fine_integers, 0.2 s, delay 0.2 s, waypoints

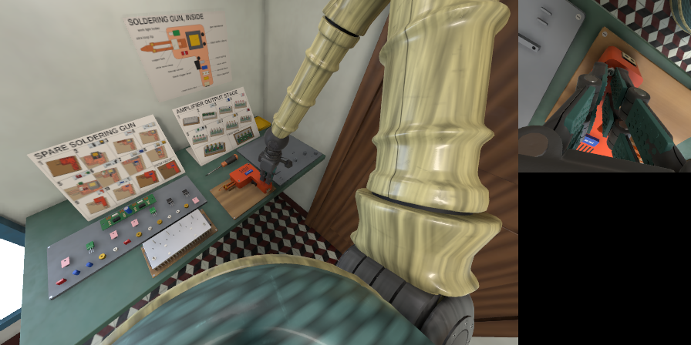R 564 -293 872, 12 7 -99, -53 85 -1, 8. Base. Head -27 47. Camera 122 -36 1455, 61 -30 -73, -45 -89 0
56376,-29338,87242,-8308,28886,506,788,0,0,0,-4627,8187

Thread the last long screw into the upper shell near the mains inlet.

56162,-29215,87218,-7447,29111,524,2203,-2,13,0,-4603,8179
